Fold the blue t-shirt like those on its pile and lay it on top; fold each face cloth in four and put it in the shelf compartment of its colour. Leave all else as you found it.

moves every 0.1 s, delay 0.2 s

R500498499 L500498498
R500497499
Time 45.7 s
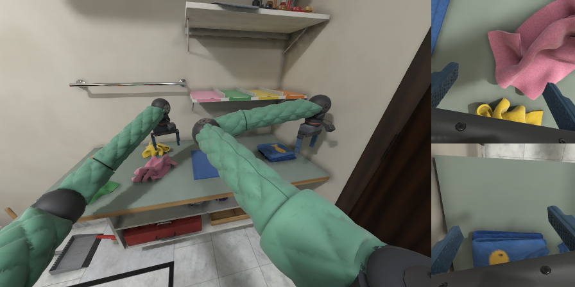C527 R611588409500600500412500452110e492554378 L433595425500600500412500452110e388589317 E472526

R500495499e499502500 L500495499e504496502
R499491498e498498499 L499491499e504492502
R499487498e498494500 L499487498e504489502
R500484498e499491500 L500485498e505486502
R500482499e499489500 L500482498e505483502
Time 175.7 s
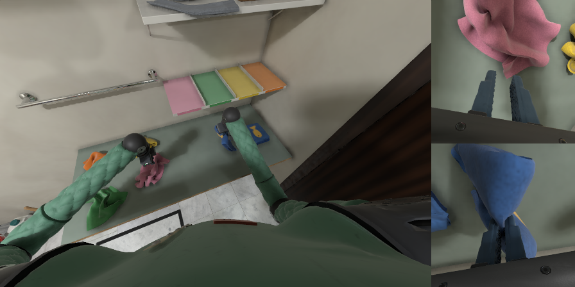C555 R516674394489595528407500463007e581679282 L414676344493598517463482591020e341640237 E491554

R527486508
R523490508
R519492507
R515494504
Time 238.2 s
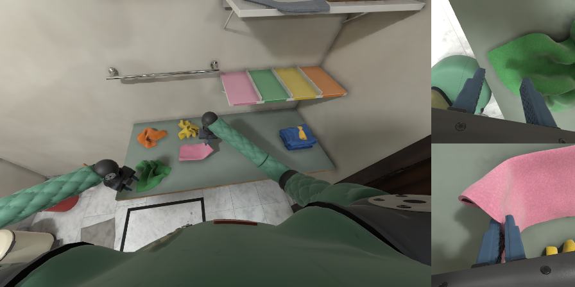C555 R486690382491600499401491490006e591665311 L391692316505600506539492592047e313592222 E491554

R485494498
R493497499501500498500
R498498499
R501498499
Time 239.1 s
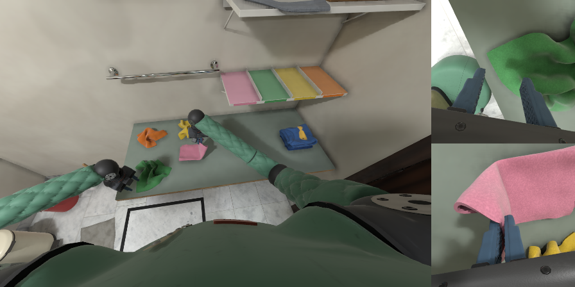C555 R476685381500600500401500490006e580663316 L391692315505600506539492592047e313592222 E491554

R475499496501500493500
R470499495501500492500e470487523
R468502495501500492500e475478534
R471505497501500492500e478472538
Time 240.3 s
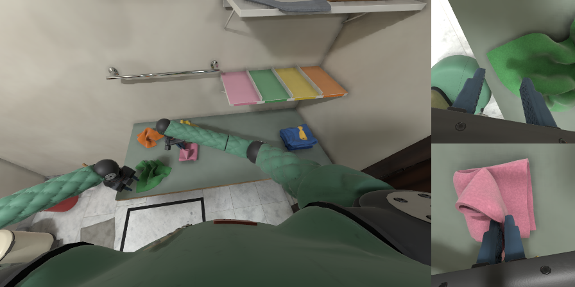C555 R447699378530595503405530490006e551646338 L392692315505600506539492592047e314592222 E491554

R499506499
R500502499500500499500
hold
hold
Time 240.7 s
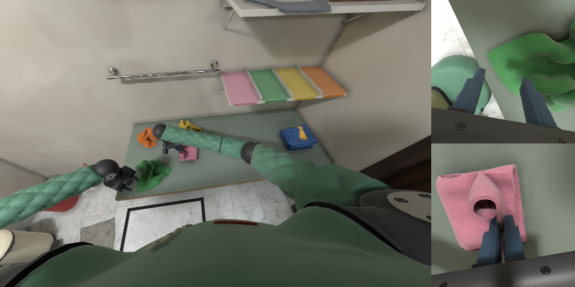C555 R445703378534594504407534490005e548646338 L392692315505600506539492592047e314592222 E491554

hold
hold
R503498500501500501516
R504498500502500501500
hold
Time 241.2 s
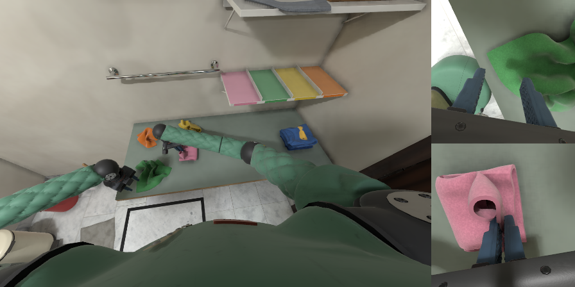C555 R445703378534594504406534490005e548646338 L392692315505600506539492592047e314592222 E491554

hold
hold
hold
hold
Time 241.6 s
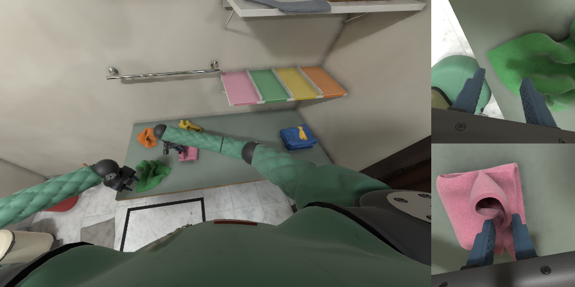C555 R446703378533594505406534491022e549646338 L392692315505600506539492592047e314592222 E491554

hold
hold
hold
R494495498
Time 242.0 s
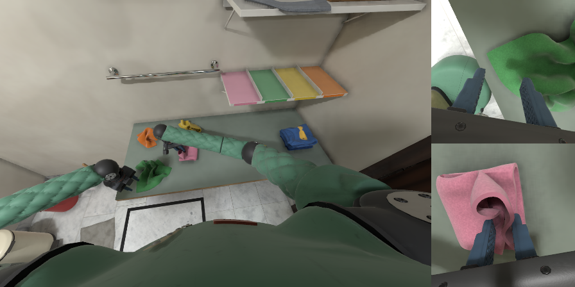C555 R446703378534594505406534491022e549646338 L392692315505600506539492592047e314592222 E491554

R487490497500500501500
R483481496499499506500
R485475496498499512500
R498473498498500516500
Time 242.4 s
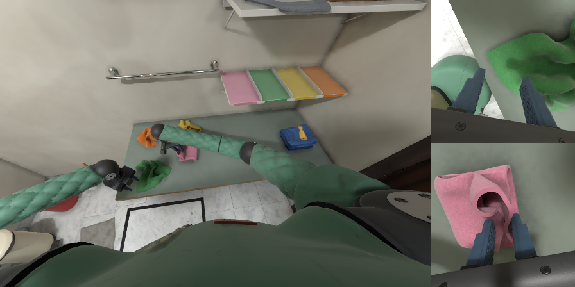C555 R441700377531595504405531490022e546646338 L392692315505600506539492592047e314592222 E491554

R512476500498500517500
R522484501498500516500
R525493501498500514500
R527501500498501512500e537508491
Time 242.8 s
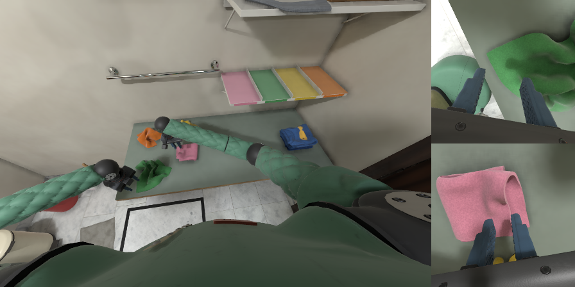C555 R444691377508600502401508489021e559649336 L392692315505600506539492592047e314592222 E491554

R529503502498500512500
R528505501498500511500
R527507501498500510500
R523508500499500508500
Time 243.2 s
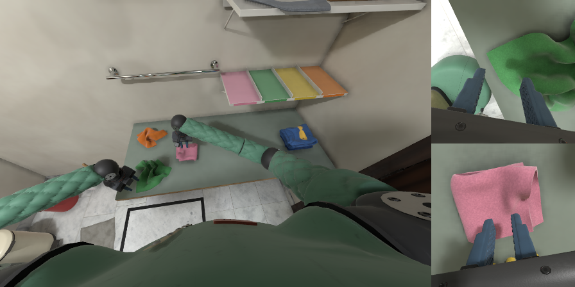C555 R453692378493600499401493489021e572652333 L392692315505600506539492592047e314592222 E491554

R518506501499500505500
R511503500499500503500
hold
hold
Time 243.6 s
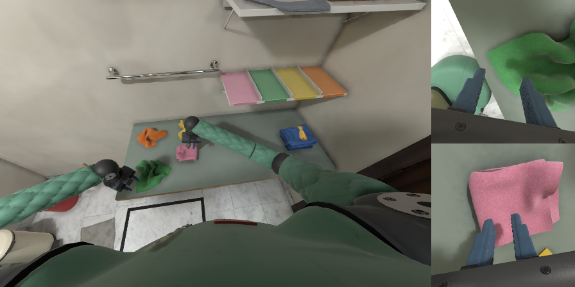C555 R461695379483598497402483489021e585655327 L391692315505600506539492592047e313592222 E491554

hold
R504503501501501499532
R506508503501503499500
R507513503501504499500
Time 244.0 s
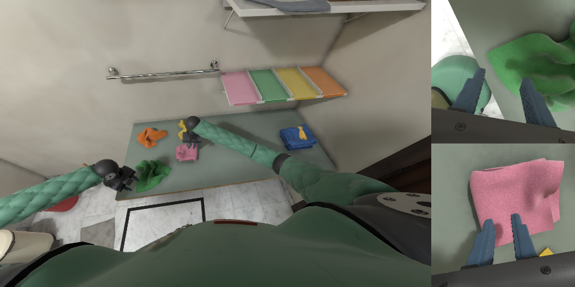C555 R462695379483599497402483490023e585655327 L391692315505600506539492592047e314592222 E491554

R507515502501504499500
R505518501501503499500
R503517501
R501517500
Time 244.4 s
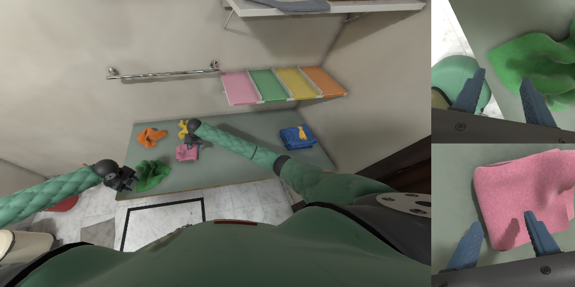C555 R464702380485599499401485495053e586657324 L391692315505600506539492592047e313592222 E491554

R501515499
R501511499
R501508499
hold
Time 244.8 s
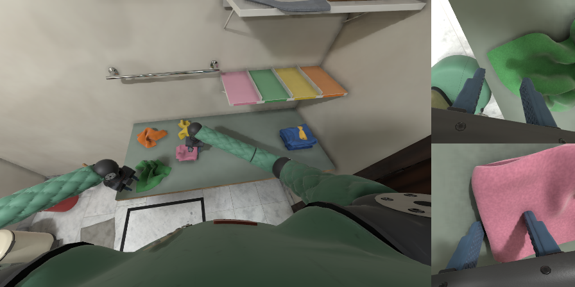C555 R464709380485599499401485495054e586658323 L391692315505600506539492592047e313592222 E491554

hold
hold
R501502499500500499492
hold
hold
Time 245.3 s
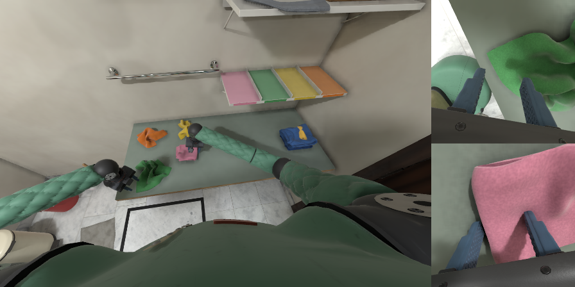C555 R464709381484599500401484495053e585658323 L391692316505600506539492592047e313592222 E491554

R502502499500500499492
hold
R503502499500500499492
hold
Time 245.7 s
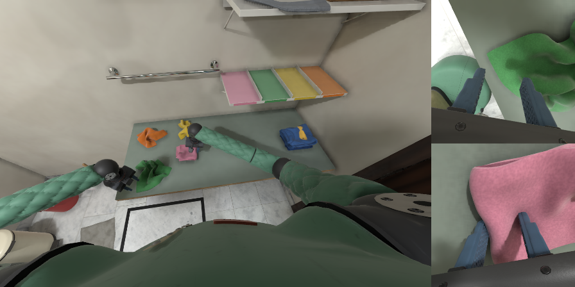C555 R464709381484599500401484495039e585658323 L391692316505600506539492592047e314592222 E491554

R503503499500500499492
R503503499500500499490
R503502499500500499490
R502502498499500499490
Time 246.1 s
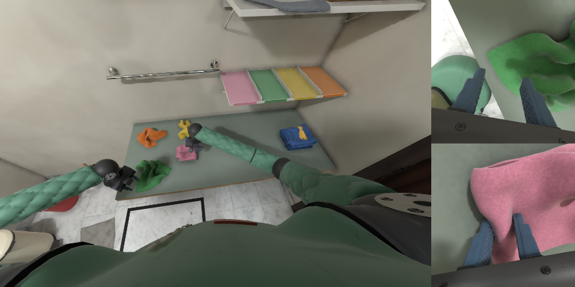C555 R464709381484599500401484495027e585658323 L391692316505600506539492592047e314592222 E491554

R501501498499500499490
R501501498500500499490
R501501498500500499491
R502500498500500500491
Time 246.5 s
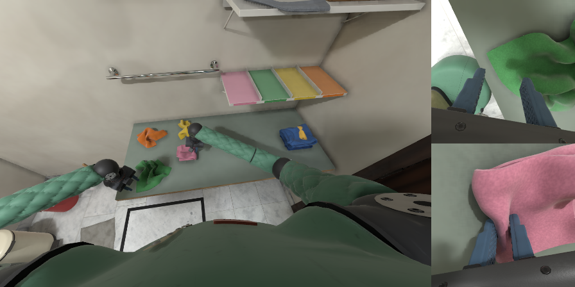C555 R464708381484599499401484495017e585658323 L391692316505600506539492592047e313592222 E491554

R501499498500501500492
R501498498
R501496498
R501494498e497496506
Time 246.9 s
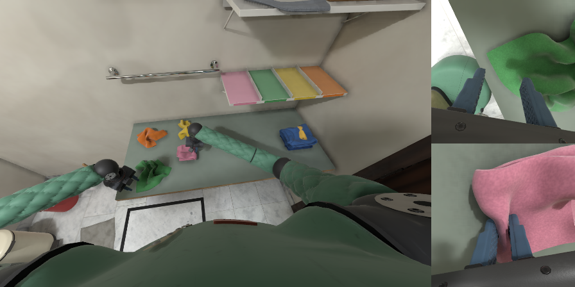C555 R464708380484599500401484495016e585658323 L391692316505600506539492592047e313592222 E491554

Re497496506
R502497499
R502499499
hold
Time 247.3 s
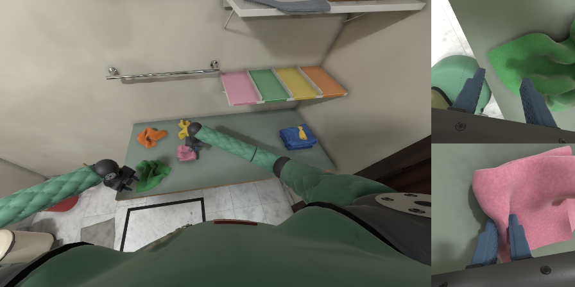C555 R464707380484599499401484496014e586657323 L391692315505600506539492592047e313592222 E491554

R501498499
R498491499500500499500
R495482498500500498500
R491474497500500496500
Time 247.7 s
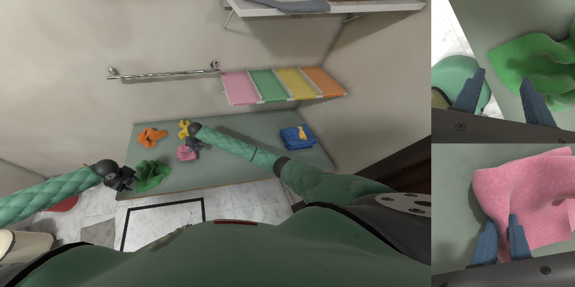C555 R464706380484599499401484496014e586657323 L391692315505600506539492592047e313592222 E491554

R490468497500500495500
R491466497500500495500
R493466497500501496500
R494464497502502496500
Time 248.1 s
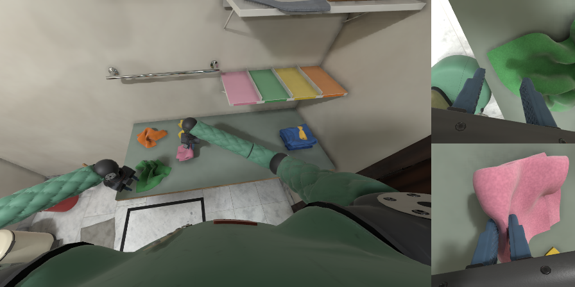C555 R460696379490599499401490495014e582655327 L391692315505600506539492592047e313592222 E491554

R495465497503503496500
R496466497503504496500
R498469497502504496500e487490513
R499476498502503497500
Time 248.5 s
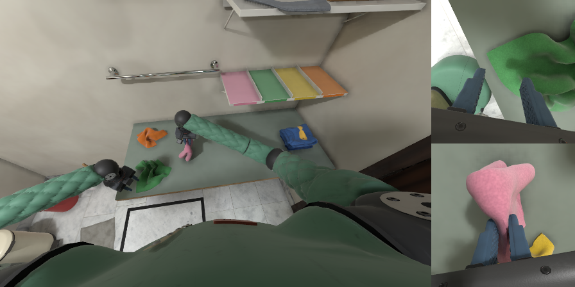C555 R457680378496600503400496499014e576651333 L392692315505600506539492592047e314592222 E491554

R500482499
R501490498501501499500
hold
hold
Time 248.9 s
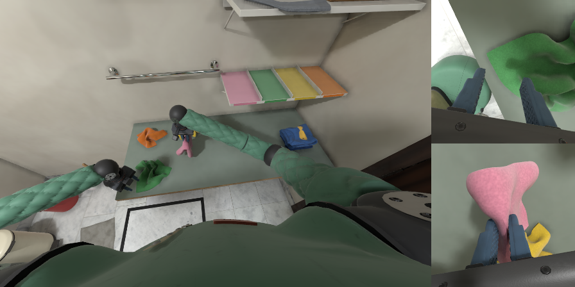C555 R457673378499600505400499502014e574649335 L392692315505600506539492592047e314592222 E491554

hold
hold
hold
hold
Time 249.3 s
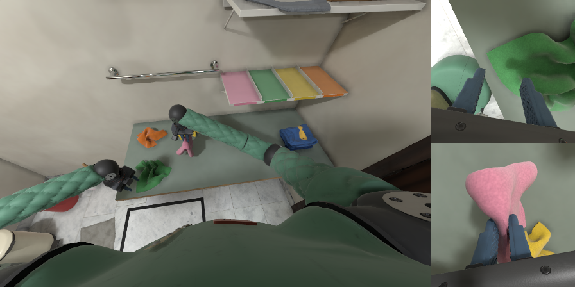C555 R457673377499600506400499502014e574649336 L392692315505600506539492592047e314592222 E491554

hold
hold
hold
hold
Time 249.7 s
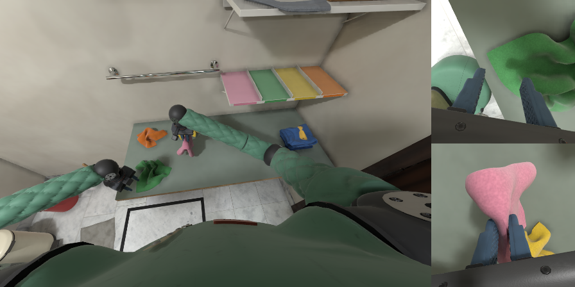C555 R457673377499600505400499502014e574649336 L392692315505600506539492592047e314592222 E491554

hold
hold
hold
hold
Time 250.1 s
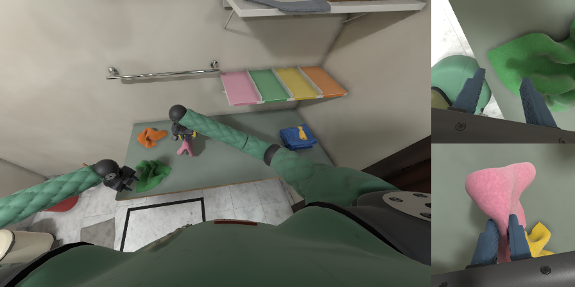C555 R457673377499600505400499502014e574649336 L392692315505600506539492592047e314592222 E491554

hold
hold
R505490497502503501500e505492508
R508480495504506503500e513486513
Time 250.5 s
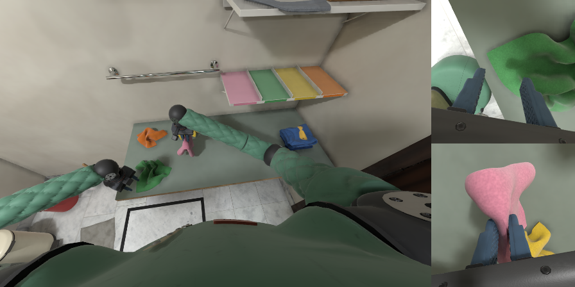C555 R457673377499600505400499502014e574649336 L392692315505600506539492592047e314592222 E491554

R513470493506510504500e519484513
R516465491507512505500e521482513
R519463491508513505500e521486509
R519463492508514505500e518490505
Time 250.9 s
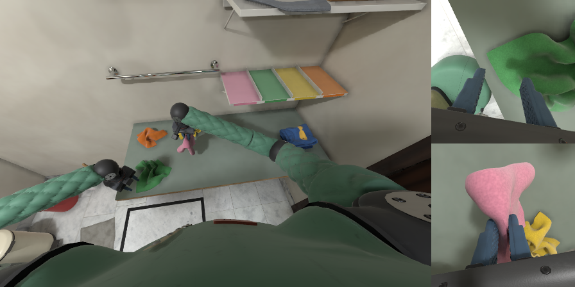C555 R461664375496599512401494513014e580645339 L392692315505600506539492592047e314592222 E491554

R520466493508514505494e519485508
R521465495508513505494e521482510
R522465497508513505494e520482510
R523466497508513505494e521478512
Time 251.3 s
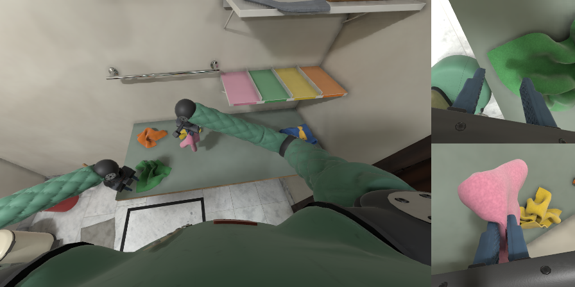C555 R468650373492596525406484530011e590639342 L391692315505600506539492592047e313592222 E491554

R524466498508513505494e521479510
R526465499508514506500e522477510
R526466500508514505500e521475511
R526466501509513505500e516488503
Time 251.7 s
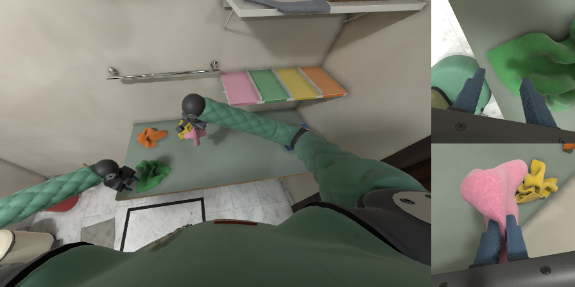C555 R479634372491591540416471547010e602628347 L391692315505600506539492592047e313592222 E491554

R525466504509512507500
R526467505509512509500
R528465507509511510500
R531464507509510510500
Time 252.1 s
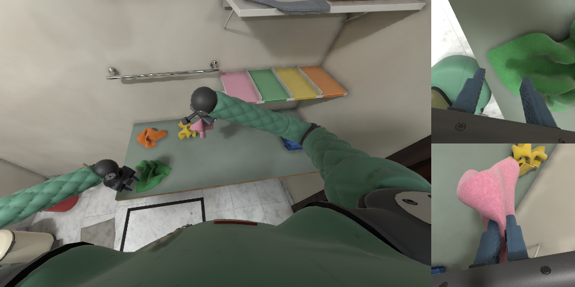C555 R489620374490585552429457556010e610624347 L391692315505600506539492592047e313592222 E491554

R533464507509510510500e528491492
R534465508510510511500e530490490
R535464508510509511500e531490487
R536464509509509511500e531491486
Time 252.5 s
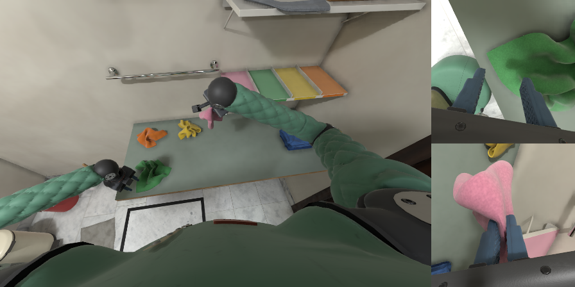C555 R502606377487576564445441559010e622621343 L391692315505600506539492592047e313592222 E491554

R535466510509509511500e529491485
R533471511510510511500e528493484
R533474511510510511500
R532478510510509510500
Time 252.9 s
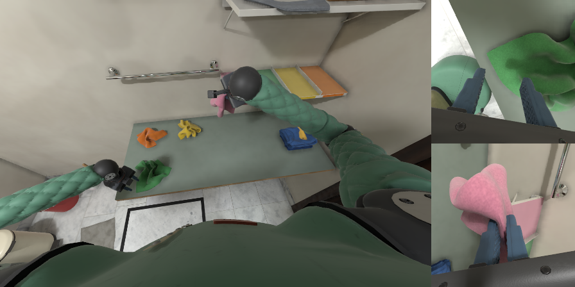C555 R514594381485566573460428557010e631617338 L391692315505600506539492592047e313592222 E491554

R530482512509509510500
R528487515508508510500e523498479
R526491526507506509500e523496480
R523493538506504507500e518497484
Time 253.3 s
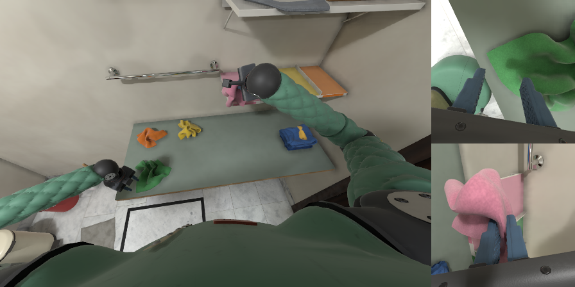C555 R528585387486553583480416550010e645615328 L391692316505600506539492592047e313592222 E491554

R518495548506503507500e508501490
R512497552506503507500e500504497
R505498549504502505500e491506506
R499498546503501503500e485505512
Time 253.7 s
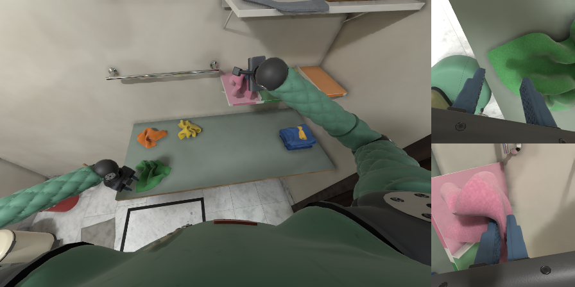C555 R535584406486546588491411545010e650614324 L390692316505600506539492592047e312592222 E491554

R496498541e482505515
R495499537502500501500e482504515
R495500529502500501500e485504512
R498500520
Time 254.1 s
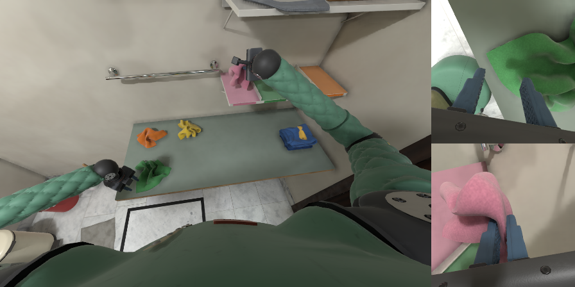C555 R533584424486543589493410543010e644615328 L391692315505600506539492592047e312592222 E491554

R499500510
hold
hold
hold
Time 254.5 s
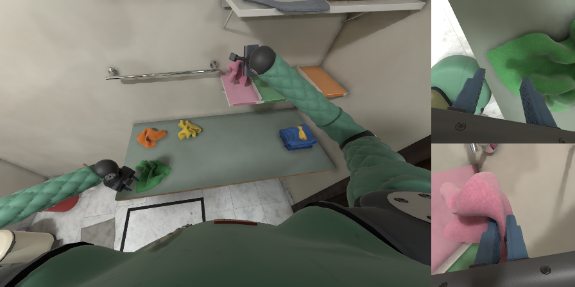C555 R532584430486543589493410542010e642616330 L391692315505600506539492592047e313592222 E491554

R500499506
R499499514501500501500
R498500521
R497501525e487501511
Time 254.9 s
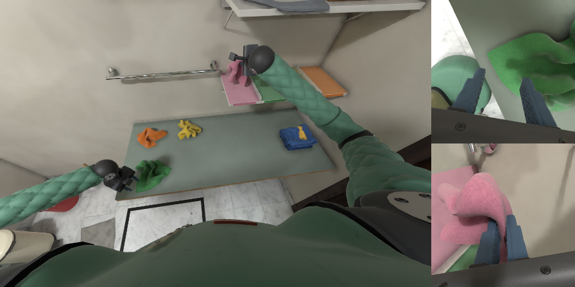C555 R532584432485542589493409542010e641616332 L391692315505600506539492592047e312592222 E491554

R497503525e487500511
R498505524
R498510521
R498513517
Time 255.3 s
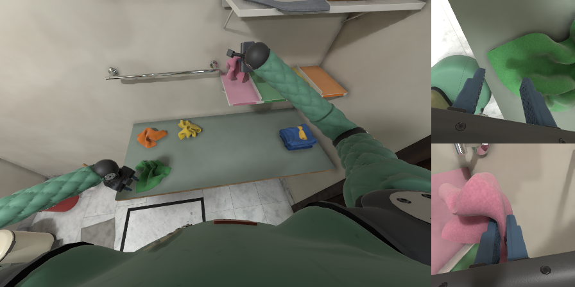C555 R530586443485542589493409542010e636616335 L391692315505600506539492592047e313592222 E491554

R500512503
R503509487e503505494
R505506474e509504489
R506505469e510505487
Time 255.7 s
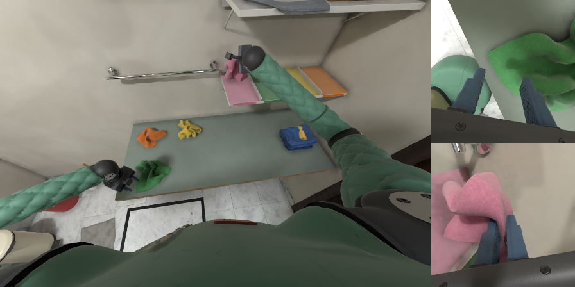C555 R529591446485542589493409542010e634618335 L391692315505600506539492592047e313592221 E491554

R505505470e509506487
R505509473501501501500e508507487
R505510476502501501500
R505513477
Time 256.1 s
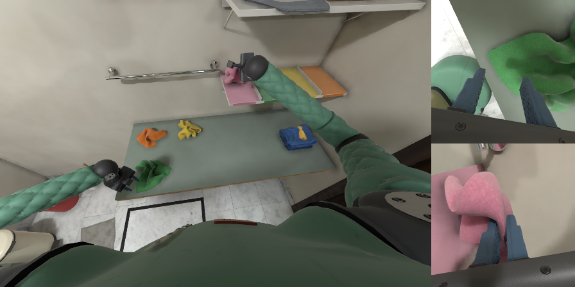C555 R531595434485542590494409541010e641620328 L391692315505600506539492592047e312592222 E491554

R506514477502500500500
R506515477503500501500
R505516478503500501500e509508482
R504517480503500501500
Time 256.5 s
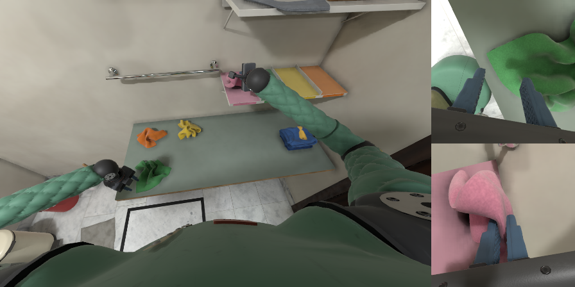C555 R533601424485539591494408539010e646624320 L391692315505600506539492592047e313592222 E491554

R503519483
R502521484502500501500
R503521487503500501500e504509484
R504520489
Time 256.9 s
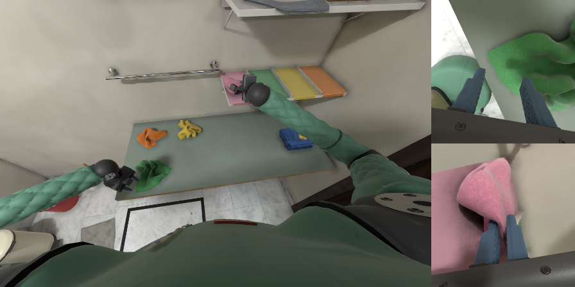C555 R534609417485537592495407536010e649627313 L390692316505600506539492592047e312592222 E491554

R503515492502500501500
R502511494502500500500
hold
R502501499
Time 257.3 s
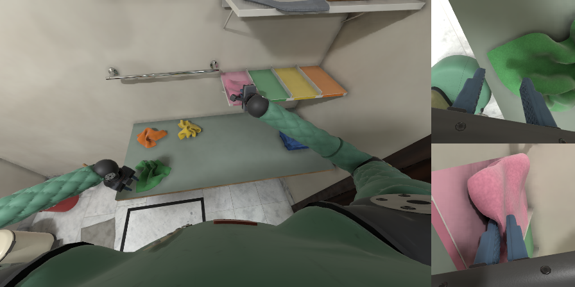C555 R535616414485534593495406534009e651629308 L390692316505600506539492592047e312592222 E491554

hold
hold
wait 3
R502498499
hold
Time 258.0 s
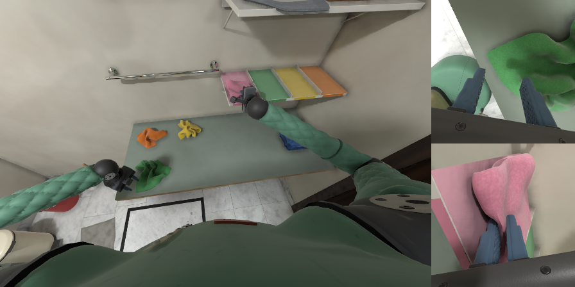C555 R535617414485534593495406534009e651630307 L391692316505600506539492592047e312592222 E491554

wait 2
R503498499
R505498499
R507499499
R507499499
R505499499
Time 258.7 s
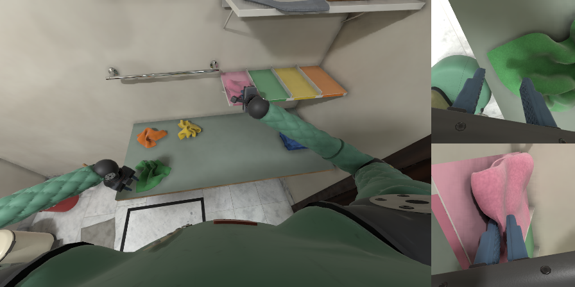C555 R536617414485534593495406534009e652629306 L391692316505600506539492592047e312592222 E491554

hold
hold
hold
R501498499500500500516
hold
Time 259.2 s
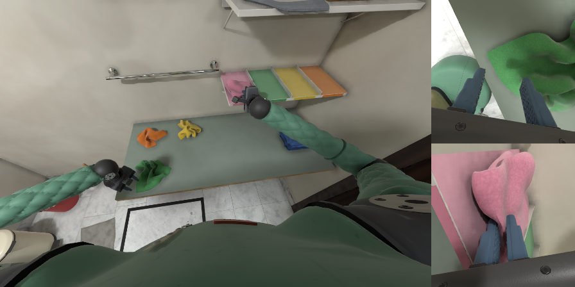C555 R537617414485534593495406534009e653628305 L390692316505600506539492592047e312592222 E491554

hold
hold
hold
hold
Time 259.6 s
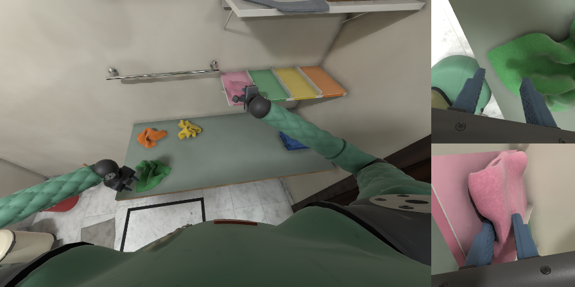C555 R537616414485533593495406533024e653628306 L391692316505600506539492592047e313592222 E491554

hold
R503502490e503498498
R504501480e506497494
R505500470497500500500e509495491
R506498464495500499500e511493492
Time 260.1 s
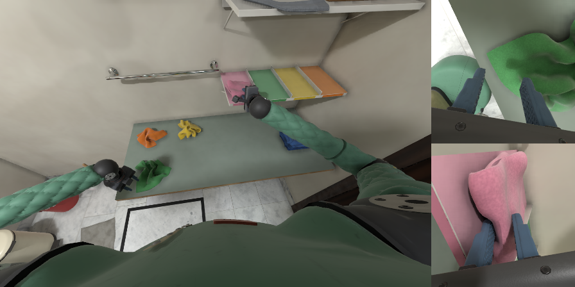C555 R538616412485533593495406533024e655628304 L391692316505600506539492592047e313592222 E491554

R505496464493499497500e510490497
R502496468491498495500e506489504
R496497473489497492500e500490513
R489499477488495490500e492494520
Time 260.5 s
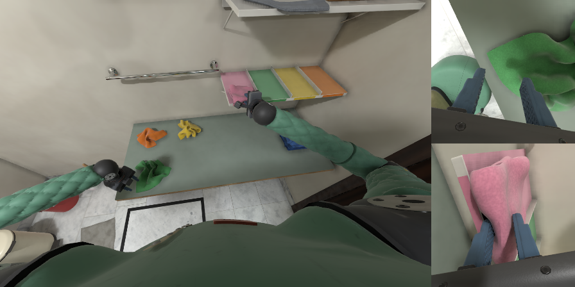C555 R539615399485540591492408539026e659623302 L390692316505600506539492592047e312592222 E491554

R484500481489495490500e485498525
R483499485490495491500
R484498488492496492500
R487498492495497494500
